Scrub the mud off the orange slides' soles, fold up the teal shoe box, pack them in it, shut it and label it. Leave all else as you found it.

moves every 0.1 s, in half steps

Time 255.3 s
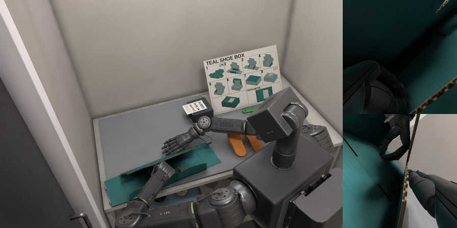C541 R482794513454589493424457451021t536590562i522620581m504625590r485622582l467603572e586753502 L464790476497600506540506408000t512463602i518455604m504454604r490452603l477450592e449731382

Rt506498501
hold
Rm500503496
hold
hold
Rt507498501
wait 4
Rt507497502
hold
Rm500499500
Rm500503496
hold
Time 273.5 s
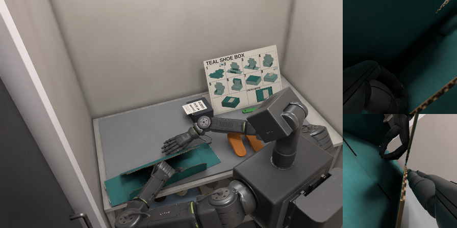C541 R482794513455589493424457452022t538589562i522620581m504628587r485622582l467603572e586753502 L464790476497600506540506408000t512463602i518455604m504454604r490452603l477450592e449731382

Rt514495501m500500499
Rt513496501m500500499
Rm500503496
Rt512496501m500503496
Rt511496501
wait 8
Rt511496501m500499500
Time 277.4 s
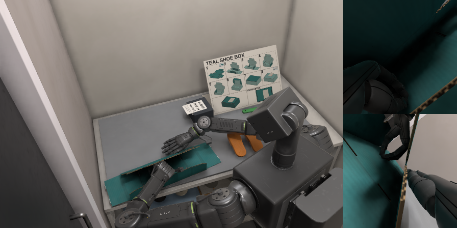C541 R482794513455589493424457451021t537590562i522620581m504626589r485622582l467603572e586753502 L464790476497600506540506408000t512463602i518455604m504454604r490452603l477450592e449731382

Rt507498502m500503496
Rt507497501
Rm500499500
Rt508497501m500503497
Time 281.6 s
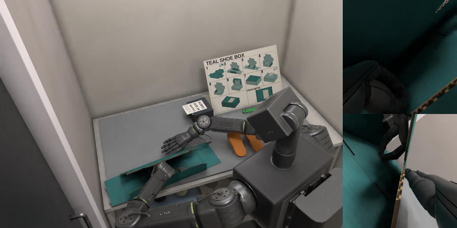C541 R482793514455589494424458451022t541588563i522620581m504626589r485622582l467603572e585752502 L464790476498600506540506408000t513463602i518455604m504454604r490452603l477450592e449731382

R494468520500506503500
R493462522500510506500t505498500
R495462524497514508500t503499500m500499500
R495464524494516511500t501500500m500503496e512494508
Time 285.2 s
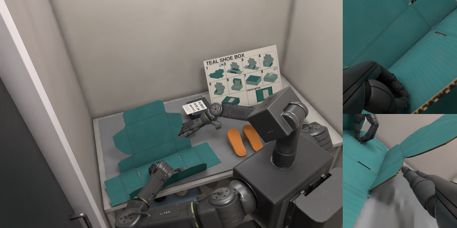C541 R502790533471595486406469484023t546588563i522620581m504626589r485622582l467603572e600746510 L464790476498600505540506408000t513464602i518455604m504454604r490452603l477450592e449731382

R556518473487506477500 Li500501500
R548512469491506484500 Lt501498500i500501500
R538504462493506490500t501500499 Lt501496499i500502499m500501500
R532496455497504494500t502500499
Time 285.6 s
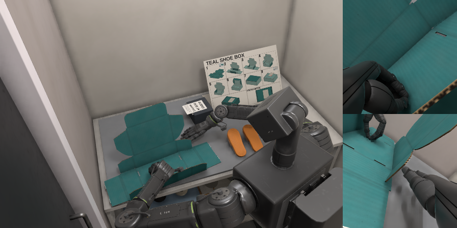C541 R510793528481596481403479490023t545588563i522620581m504626589r485622582l467603572e608745511 L464790476498600505540506408000t513464602i518455604m504454604r490452603l477450592e449731382

R525490447499504499500e546488506 Lt501497499
R521486446500504500500t501500500 Lt501498500i500502500
R513488447499506501500
R506490448499506501500t499500501 Lt501499500i500501500
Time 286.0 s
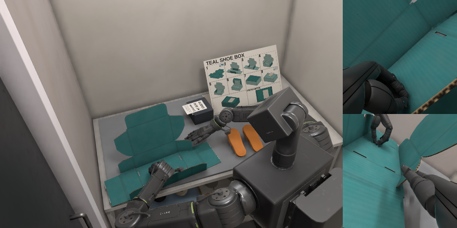C541 R514791519481597482402480493023t548587562i521620582m504626589r485622582l467603572e616743512 L464790476498600505540506408000t513463603i518455604m504455604r490452603l477450592e449731382

R498494450497506503500 Lt501500500m500499500
R491492452498504504500i502501499m500499500 Lt500502501i500499500m500499501
R485490448498506504500i503501499m500503496 Lt500503501
R482484446500508506500t501500500
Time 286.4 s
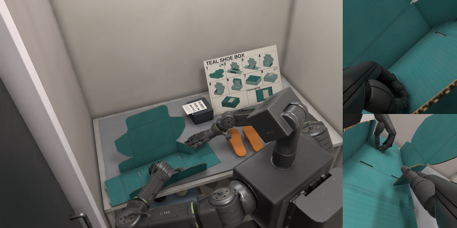C541 R513790511479596482402478497022t547587563i521620582m504625591r485622582l467603572e618742512 L464790476498600505540506408000t512464603i518455604m504454604r490452603l477450592e449731382

R477480445498510504500i504501499 Lt500504501m500499500
R472478449500512503500m500503496 Li500499501
R466482458500512503500i503501498
R464486467501512501500t499500500i501500500m500499500 Lt501501500i499500500
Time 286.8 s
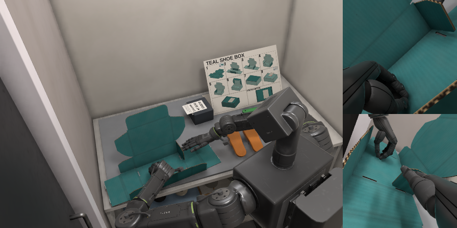C541 R509787503476596483403477503024t548587563i524621581m504626589r485622582l467603572e616743511 L464790476497600506540506408000t512464602i518455604m504453604r490452603l477450592e449731382

R464492476500512500500i501500499m500503497 Lt501500500
R464494482500510500500i499500500m501503497
R460498486500512500500i498500500m501504496 Lt501497500i500501500m500501500
R457500488500512500500m501503496 Lt502496499i500502499
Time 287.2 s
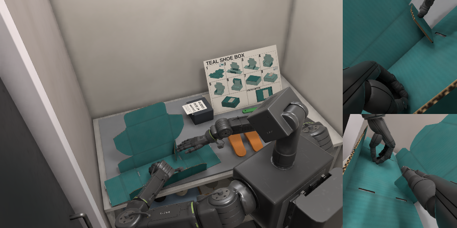C541 R503786500475596484403477510025t546587563i524621581m503627588r485622582l467603572e611746510 L464790476497600506540506408000t512464602i517455604m504453604r490452603l477450592e449731382

R458502493500512500500 Lt502496499
R463504496500510500500m502503496 Lt501498499i500502499
R475504496 Lt501499500i500501500
R487502498501504501500m501503495 Lt501500500
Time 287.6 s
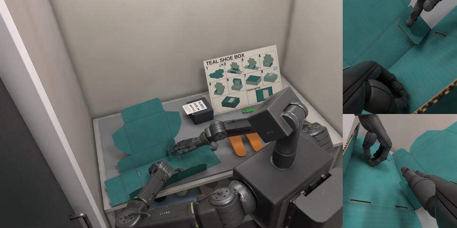C541 R496786499474596485404477516025t547587563i523621581m504628587r485622582l467603572e605749509 L464790476498600506540506408000t512463602i517455604m504454604r490452603l477450592e449731382

R494500500m500503495
Rm500503495 Lm500499500
Rm500503494 Lt501501500
Rm500503494
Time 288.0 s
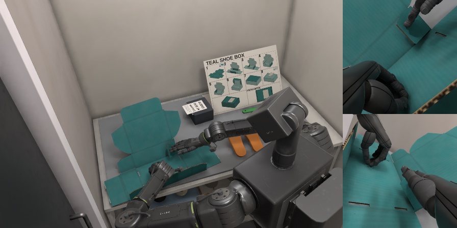C541 R496787499474596486404476517025t547587563i523621581m505629586r485622582l467603572e604749508 L464790476498600506540506408000t512464602i517455604m504454604r490452603l477450592e449731382

Rm499504493 Lt501500500
Rm499504492 Lt501497500i500502500m500501500
R500500500m499504492 Lt501495499i500502499
Rm500504492
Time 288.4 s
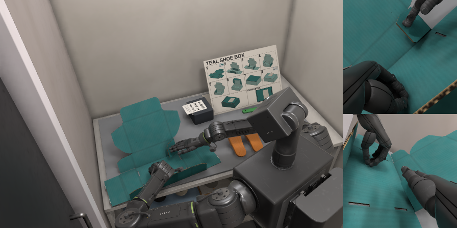C541 R496787499474596486404476517027t547587563i523621581m504631583r485622582l467603572e604749508 L464790476498600506540506408000t512463602i517455604m504454604r490452603l477450592e449731382

Rm500503492 Lt501498499i500502499
Rm500504492 Lt501501500i500501500m500499500
Rm500502493 Lt501502501
Rm500500498
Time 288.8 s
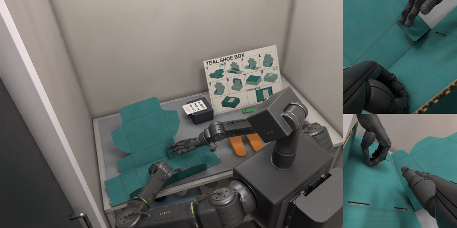C541 R495787499474596486404476517028t547587563i523621581m504635575r485622582l467603572e604749508 L464790476498600506540506408000t512464602i517455604m504454604r490452603l477450592e449731382

Lt501500500
Rm499498502
Rm499498503 Lt501501500
Rm499498504
Rm500498505 Lt501499500
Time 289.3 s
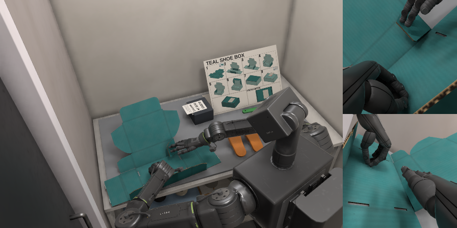C541 R495787499474595486404476517028t547587563i523621581m503633577r485622582l467603572e604749508 L463790476498600506540506408000t512464602i517455604m504454604r490452603l477450592e449731382

Rm500497505 Lt501498500i500501500m500501500
Rm500497505 Lt501497499i500502499
Rm500498504
Rm500498504 Lt501499500i500501500
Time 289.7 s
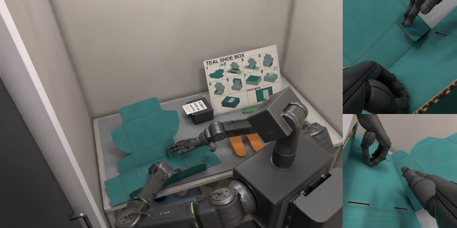C541 R495787499474595486404476517026t547587563i523621581m503631582r485622582l467603572e604749508 L463790476498600506540506408000t513463602i518455604m504454604r490452603l477450592e449731382

Lt501500500
hold
Rm500498503 Lm500499500
Rm500498503 Lt500501501i500499500
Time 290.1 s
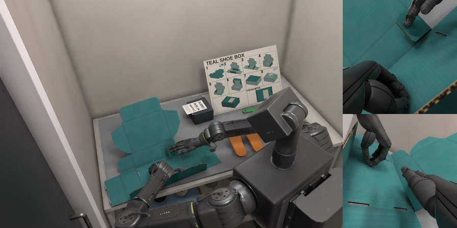C541 R495787499474595486404476517026t547587563i523621581m503629585r485622582l467603572e604749508 L463790476498600506540506408000t513464602i518455604m504454604r490452603l477450592e449731382

Rm500498503
hold
Li500501500
Rm500498502 Li500501500
hold
Rm500499500 Lt500502501m500500501
Lt500503501i500500501
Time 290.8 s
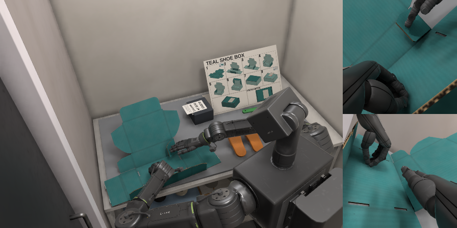C541 R495787499474596486404476517024t547587563i523621581m504627588r485622582l467603572e604749508 L463790476498600506540506408000t513463602i518455604m504454604r490452603l477450592e449731382

Rm500501498 Lt500504501i500499500
Rm501500500 Lm500499500
Lt500504501
Li500499501
Rm500501500 Lt501500500i500501500m500500501
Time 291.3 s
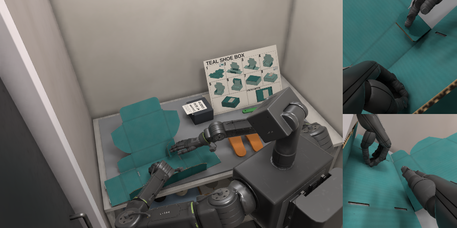C541 R495787499474596486404476517024t547587563i523621581m504627588r485622582l467603572e604749508 L463790476497600506540506408000t513463602i518455604m504454604r490452603l477450592e449731382

Lt501497499i500502499m500501500
Rm499502498
Lt501498500i500502500
hold
Rm499502498
Lt501499500i499501500
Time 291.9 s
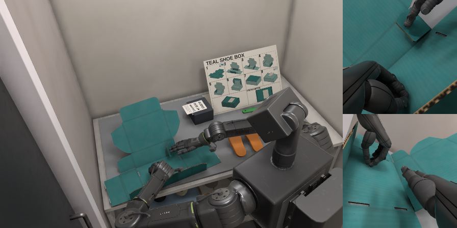C541 R495787499474596486404476517026t547587563i523621581m503630585r485622582l467603572e604749508 L463790476497600506540506408000t513463603i518455605m504455604r490452603l477450592e449731382

Rm500502498 Lt500501501m500499501
Lt500503501i500499500
hold
Lt501504501m500499500
Rm500499500 Li500499500
Lt500505502i500498501
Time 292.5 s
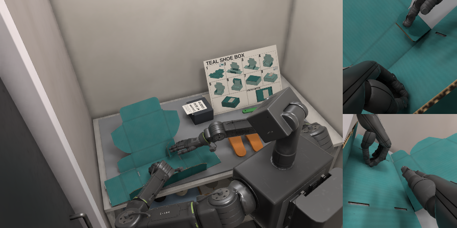C541 R495787499474596486404476517026t547587563i523621581m504630584r485622582l467603572e604749508 L464790476498600506540506408000t512463602i518455604m504454604r490452603l477450592e449731382

Rm500500499
Rm500499500 Lt501503501i500499500
Rm500500499 Lt500504501
Rm500499501
Rm500502498
Lt501500500i500501500
Rm499501499 Lt501498500i500502500m500501500
Rm499500501 Li500503500
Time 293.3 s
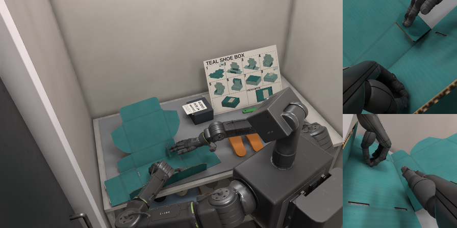C541 R495787499474596486404476517026t547587563i523621581m504630583r485622582l467603572e604749508 L464790476497600506540506408000t512463602i518455604m504454604r490452603l477450592e449731382

hold
Rm500499502 Lt501500500i500501500
Rm500497504 Lt500501500m500499500
Lt500502501i500499500
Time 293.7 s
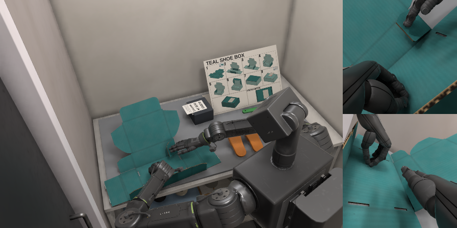C541 R495787499474596486404476517025t547587563i523621581m503629585r485622582l467603572e604749508 L463790476498600506540506408000t513463603i518455605m504454604r490452603l477450592e449731382

Lt500503501
Lt500504501
Rm500499501 Li500499501m500499501
hold
Lt500503501i500499500
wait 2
Lt501501501
Lt501499500i500501500m500501500
Rm500500499 Lt501498500i500502500
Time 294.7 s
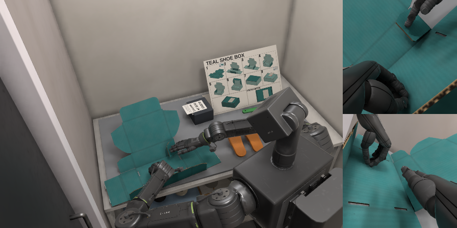C541 R495787499474596486404476517025t547587563i523621581m503627587r485622582l467603572e604749508 L464790476497600506540506408000t512464603i518454604m504453605r490452603l477450592e449731382

Lt501499500
Rm501501498 Lt501500500i500501500
Rm501500500 Lt500502501m500499500
R510498499499500499500 Li500499500
R524494500497498497500m500499501 Lt500503501
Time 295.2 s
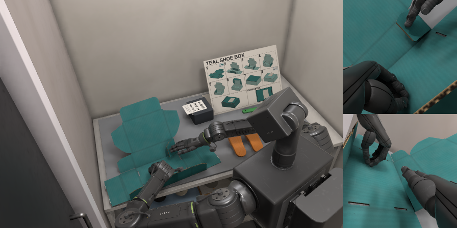C541 R496787499474596486404476517025t547587563i523621581m504628586r485622582l467603572e604749508 L463790476498600506540506408000t513464603i518454605m504453605r490452603l477450592e449731382

R544490500494496497500 Lt500504501
R561486504492496497500m499500500e555474515
R573484503489496497500
R578482502487496495500m500502499 Lt500502501
